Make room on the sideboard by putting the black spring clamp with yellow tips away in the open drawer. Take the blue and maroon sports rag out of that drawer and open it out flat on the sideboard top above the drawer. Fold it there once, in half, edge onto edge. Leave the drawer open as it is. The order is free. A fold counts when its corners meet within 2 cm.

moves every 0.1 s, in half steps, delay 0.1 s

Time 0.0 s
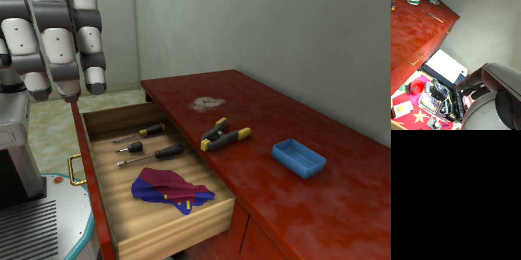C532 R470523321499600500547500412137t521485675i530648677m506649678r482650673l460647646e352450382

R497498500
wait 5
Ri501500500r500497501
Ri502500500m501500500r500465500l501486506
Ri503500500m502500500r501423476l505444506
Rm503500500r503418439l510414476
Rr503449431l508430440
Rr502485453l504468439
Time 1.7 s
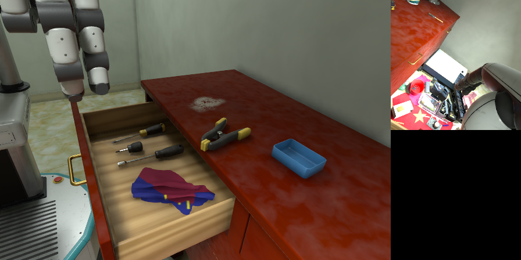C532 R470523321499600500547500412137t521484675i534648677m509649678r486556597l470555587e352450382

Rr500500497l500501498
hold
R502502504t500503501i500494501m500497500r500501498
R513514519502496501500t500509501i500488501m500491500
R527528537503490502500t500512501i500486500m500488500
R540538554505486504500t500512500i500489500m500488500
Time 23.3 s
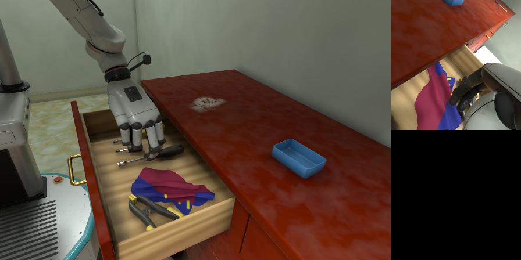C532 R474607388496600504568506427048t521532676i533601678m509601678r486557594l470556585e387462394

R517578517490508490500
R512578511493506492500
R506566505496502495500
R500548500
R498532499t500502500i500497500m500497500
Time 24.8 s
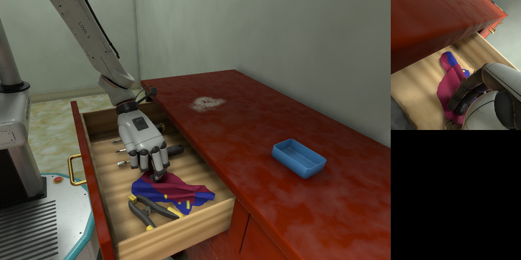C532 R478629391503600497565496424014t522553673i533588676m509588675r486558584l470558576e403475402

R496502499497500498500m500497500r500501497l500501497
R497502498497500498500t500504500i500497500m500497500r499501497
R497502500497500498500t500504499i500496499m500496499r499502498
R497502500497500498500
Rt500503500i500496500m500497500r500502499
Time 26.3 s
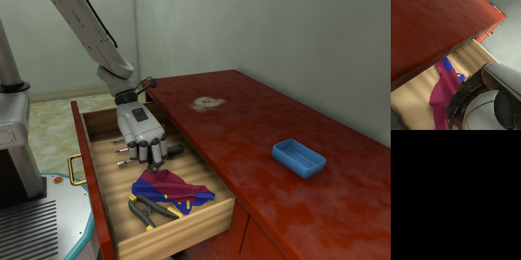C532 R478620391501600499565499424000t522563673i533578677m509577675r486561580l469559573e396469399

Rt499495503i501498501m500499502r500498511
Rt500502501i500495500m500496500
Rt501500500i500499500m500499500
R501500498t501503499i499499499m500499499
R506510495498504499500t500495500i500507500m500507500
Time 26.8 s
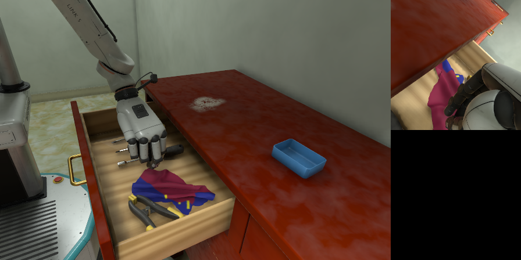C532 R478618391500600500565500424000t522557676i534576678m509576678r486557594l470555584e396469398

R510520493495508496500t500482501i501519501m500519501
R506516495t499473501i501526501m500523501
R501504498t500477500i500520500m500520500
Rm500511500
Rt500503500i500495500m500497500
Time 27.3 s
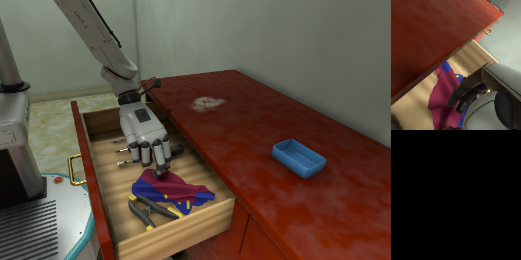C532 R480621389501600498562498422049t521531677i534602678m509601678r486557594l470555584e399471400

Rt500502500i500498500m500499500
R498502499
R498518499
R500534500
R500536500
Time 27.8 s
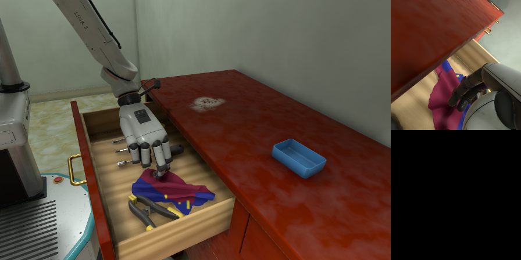C532 R480624389501600498562498422047t521533677i534600678m509601678r486557594l470555584e402474400

R498526499t500502500i500497500m500497500
R497512500t500504499i500497499m500498499
Rt502515497i499492498m500493498r500500497l500501498
Rt503527493i498487497m499488496r500500496l501501496
R497506498497500498500t503530492i498486497m499487496r500500496
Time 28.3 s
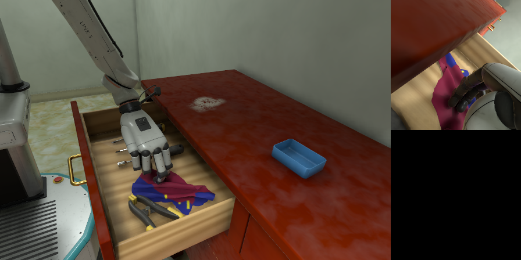C532 R480629390501600499562498422033t521541675i533594677m509596676r486557592l469556583e403476401

Rt502521494i499489498m499489497r500500496l501501496
Rt501511497i500492498m500492498r500500496l501501496
R498498499498502499500t500506499i500493499m500494499r500501496
Rt500506499i499493499m500495500r500501496l500501497
R499498502498500499500t500507498i499493499m500495500r500501496l500501497
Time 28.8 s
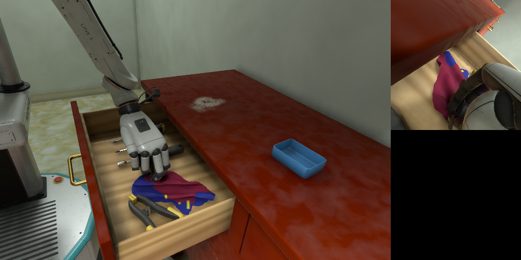C532 R479629389502600497561496421000t524566669i532580674m508581673r486558586l470557577e404476401

R499498502497498498500t501509497i499492498m500494499r499501496l500501497
Rt501510497i499491498m500493499r499501497l500501497
R498500499497500498500t501511496i499491497m500493498r499501497
R497500500t501512496i499489497m500492498r500502498l500501499
R497500500498500496500t501513495i498488496
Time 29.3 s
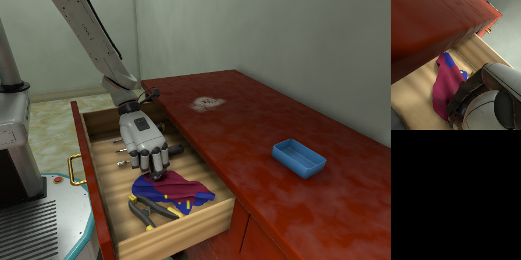C532 R479629389504600494562493422000t523567670i533579676m508576674r486559580l469559573e404477402

Rm500493497r500502499
Rt502515494i497488496m499493497
hold
Ri498487495
Ri498486495m500493497
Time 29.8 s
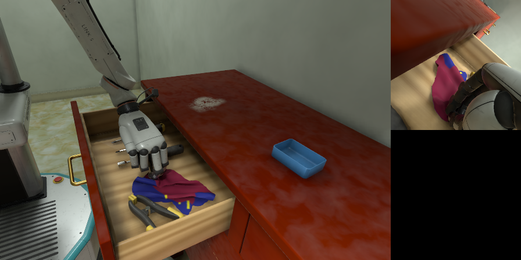C532 R479629389505600494562492422000t523567671i533578677m508573674r486561579l469559572e404477403

Rt502515493
Rt502516493
Rm500493497
hold
R500498500t501515494m500494497
R501484498503500502500t501513495i497488496m500495498
R502466497505500504500t501511496i497489496m500496498
R504458495506500505500t500510496
R504458495505500506500t500509496i497489496m500496498
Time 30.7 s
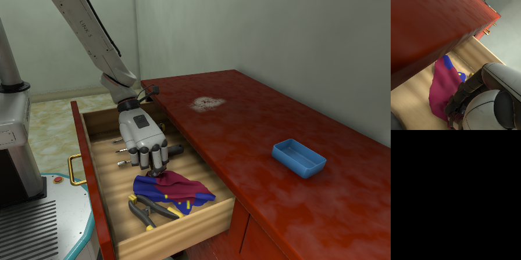C532 R480624389503600496562495422000t523567672i534578678m508573675r486561579l469559572e400473400

R502460494505500506500t500509497
R502464494506500505500t500508497m500497499
R501478496
Ri498489496
Rt500508497
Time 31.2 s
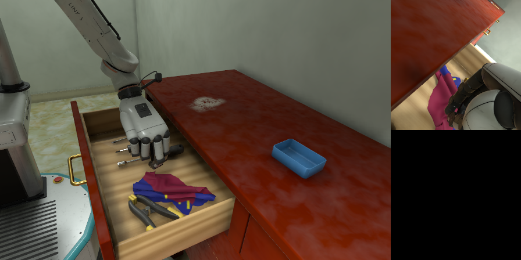C532 R480616388500600500562500421000t523567673i534578678m509573675r486561579l469559572e396468397

Rt498493504i500495500m500500503r500496514l501496512
R500502497t498485504i500503500m500508503r500497510l501497509
R503514485500502500500t498481503i501511501m500514502
R509526474498504499500t498481501i501515501m500516501r500500503l500500503
R507522480t499482500i499516500m500518500
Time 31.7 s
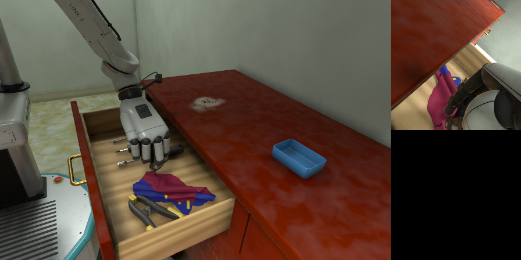C532 R481619386499600500561500421012t522551676i535584679m509583678r486558590l469556582e399471397

Rt500482500i499516499m500518500r500500503
R498498499t500483500i499516499m500517500r500500502l501500501
Rt500501500i500498500m500497500
Rt500501500i500498500m500497500
Rt500498500i500501499m500501499
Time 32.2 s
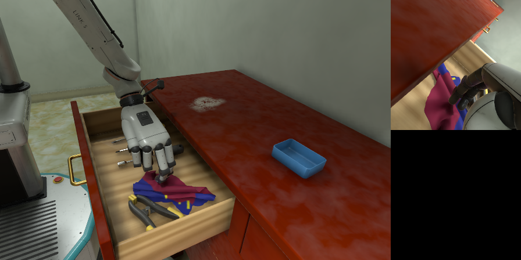C532 R482621384500600499561500420047t521532677i534600679m509600678r486557594l470556585e400471397

hold
Rt500496500i500504500
hold
R498502499
R500522497
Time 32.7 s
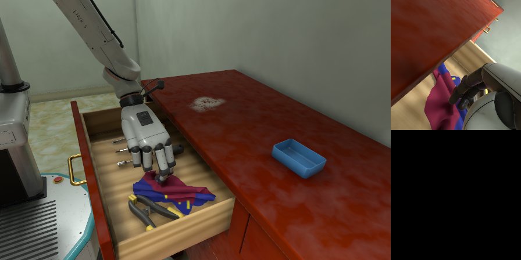C532 R482621384500600499561500420055t521529676i534604678m509604677r486557594l470556585e400471397

R501540496
R500542497
R497530498t500503500i500497500m500498501
R498514499t500504500i500498500m500499500
R496510499t501510499i499496499m500497500r500500497l500500497
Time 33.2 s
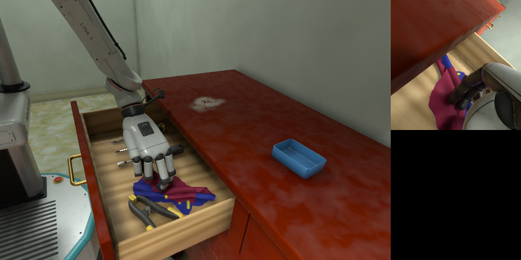C532 R482628384500600500561500420054t521528676i534603678m509604677r486557594l470556585e405476397

Rt502517498i499493499m500494499r500500496l501500496
Rt502517497i499493499m500494499r500500496
R496510499498500499500t501513497i500493499m500494499r500500496l501501496
Rt501508498i500494499m500495499r500500496
Rm500496500r500501496l501501497
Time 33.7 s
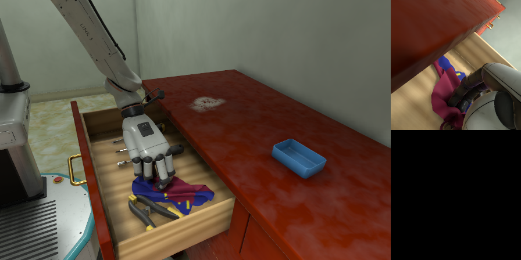C532 R482629384501600499560499420030t522546674i533596677m509597676r486557589l470556580e405476397

Rt500504500i499495500m500497500r500501496l500501497
Rt500503500m500497500r500501496l500501497
Rt500503500i500496500m500497500r499501496l500501497
R494506501500500500500t500504500i500496500m500496500r499501496l500501497
Ri500496500r499501497
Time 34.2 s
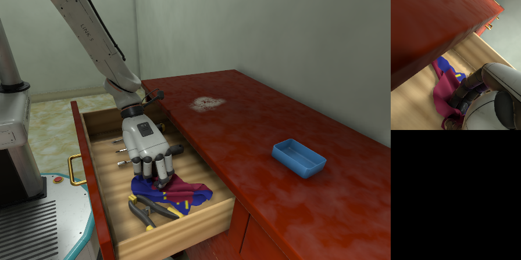C532 R482629384501600498560498420017t523552673i533590676m508591675r486558582l470558574e405476398

R497506500t500504500i500496500m500497500r500502498l500501498
Rt500503499i500496499m500497500
Rt500503499i500496499m500497500r500502499
Rt500503500i500496500m500497500
Rt500502500
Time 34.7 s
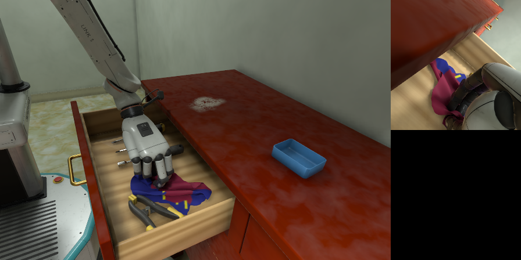C532 R482629384502600498560497420006t523557672i533584675m508586675r486561579l469559572e405477398

Rt500502500m500498500
R494506501t500503499i500497500m500497500
hold
Rt500503500m500498500
Rt500503500i499497500m500498500
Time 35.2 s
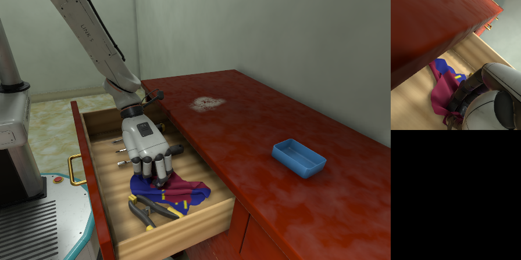C532 R482629384502600498560497420000t523560673i533581676m508582675r486561579l469559572e405477398

hold
Rt500504499i500496499m500497500
hold
Rt500502500i500497500m500498500
Rt499499500i500499500m500500501
Rt499497501i500500501m500501501
Rt500502500i500498500m500499500r500500501l500500501
Rt500507498i499496499m500497499
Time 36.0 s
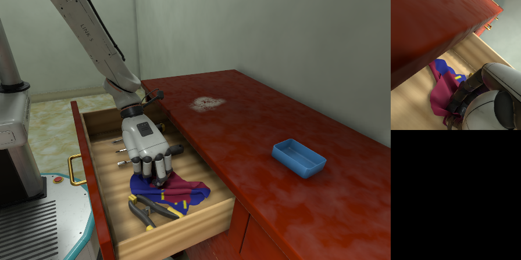C532 R482629384502600498560497420000t522558674i533579677m508580676r486561579l469559572e405476398

R494508501499500502500t500508498r499500500
Rt500508498i499495499m500496499r499501499l501500500
R494506501
R494504501500500500500
R496494499500498500500t500509497i499494498m500496499
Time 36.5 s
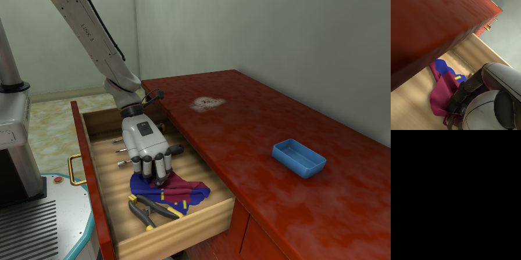C532 R482629384502600497560497420000t522560674i533579677m509579676r485561580l469560573e405476398

R497480498500498503500i499493498
R500466497502498504500m500496499
R502462497503498502500m500496498
R501462496t501510497
R501462496502498501500m499496498
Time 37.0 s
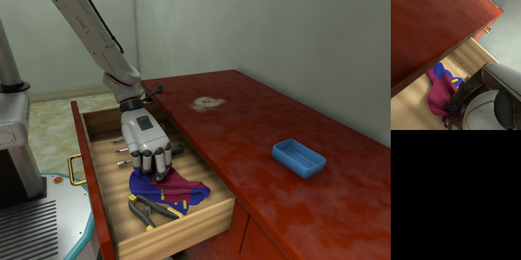C532 R482623384501600498561498421000t522560675i533579678m509578676r485561580l469560573e401473397

R502462497502496501500i499493498
R500464497503496502500m500495498
R498474499t500510496
R498488499t500511496i499492497
R498498499
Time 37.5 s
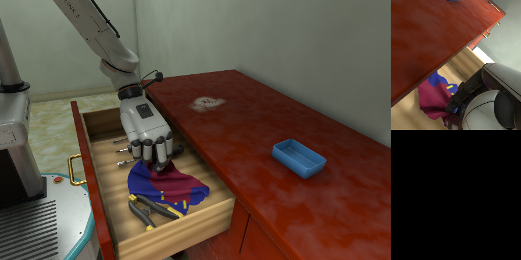C532 R483614383500600500563500423000t523560675i534579678m509577676r485561580l469560573e395467394

hold
hold
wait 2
R501474496500498500500
R504448491500494500500
R508426486500492500500
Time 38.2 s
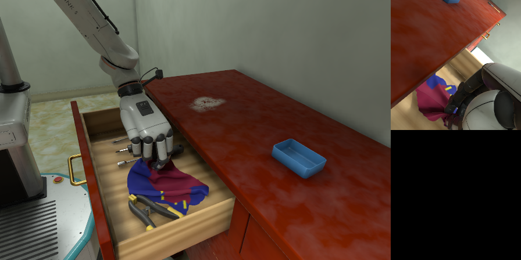C532 R483608382500600500565500424000t523560675i534578678m509577676r485561580l469560573e392465393

R508420486500490500500
R509414484500490500500
R509416484500490500500
R512418484500488500500
R513420482502488501500
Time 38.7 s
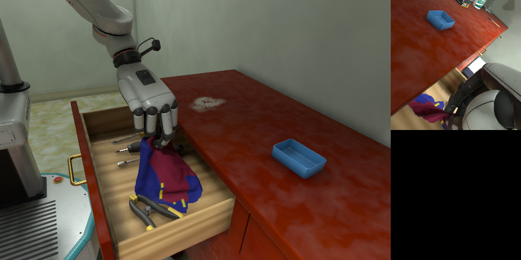C532 R486586378500600500572500431000t523560675i534578678m509577676r485561580l469560573e378457389

R514418481502488501500
R514416478500486500500
R513418479500486500500
R515418479500486500500
R518420479500484500500
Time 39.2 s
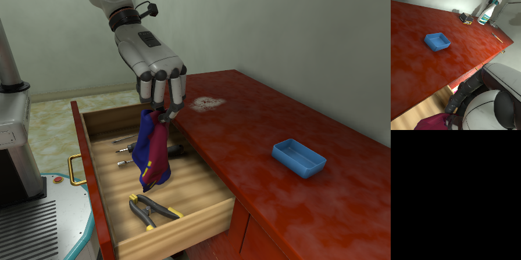C532 R490564373500600500580500441000t523560675i534578678m509577676r485561580l469560573e368453386

R518422476500484500500
R519422474500484500500
R519424474500484500500
R517436477500488500500
R512450484500490500500
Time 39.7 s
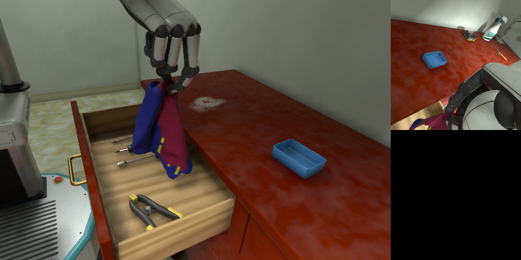C532 R495546367499600500588501452000t523560675i534578678m509577676r485561580l469560573e365452384

R504474491
hold
hold
hold
hold
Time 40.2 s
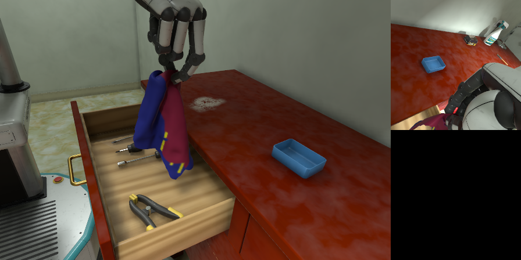C532 R497541365499600500589501455000t523560675i534578678m509577676r485561580l469560573e364452383

hold
hold
hold
hold
hold
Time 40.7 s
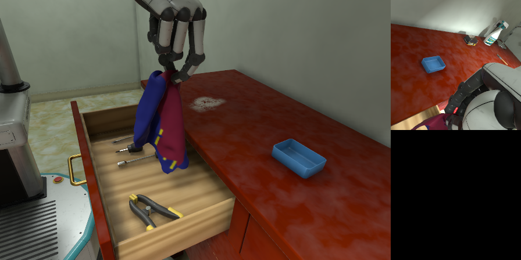C532 R497541365499600500589501455000t523560675i534578678m509577676r485561580l469560573e364452383

hold
hold
hold
hold
hold
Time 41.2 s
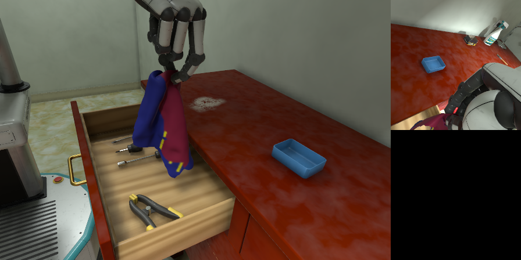C532 R497541365499600500589501455000t523560675i534578678m509577676r485561580l469560573e364452383

hold
hold
hold
hold
hold
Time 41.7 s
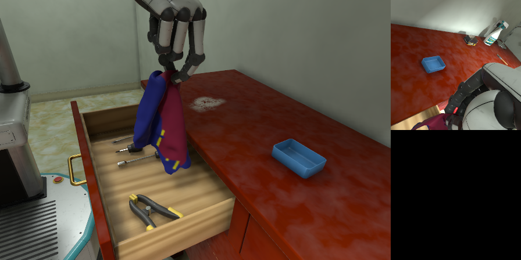C532 R497541365499600500589501455000t523560675i534578678m509577676r485561580l469560573e364452383

hold
hold
hold
hold
hold
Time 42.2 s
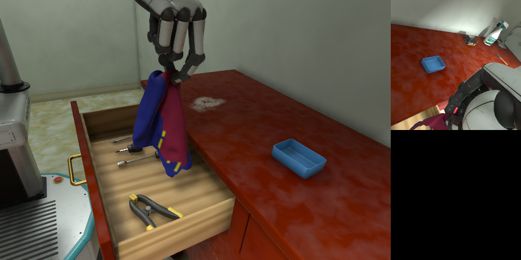C532 R497541365499600500589501455000t523560675i534578678m509577676r485561580l469560573e364452383

hold
hold
hold
hold
hold
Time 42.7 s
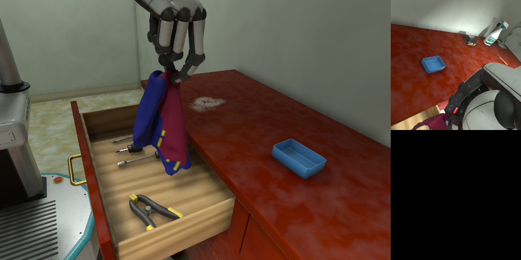C532 R497541365499600500589501455000t523560675i534578678m509577676r485561580l469560573e364452383

hold
hold
hold
hold
hold
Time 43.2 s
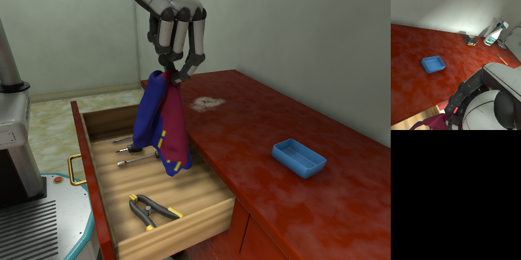C532 R497541365499600500589501455000t523560675i534578678m509577676r485561580l469560573e364452383

hold
hold
hold
hold
hold
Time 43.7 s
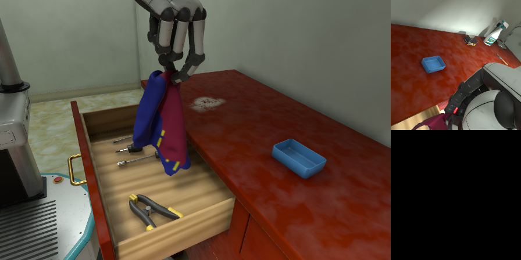C532 R497541365499600500589501455000t523560675i534578678m509577676r485561580l469560573e364452383

hold
hold
hold
hold
hold
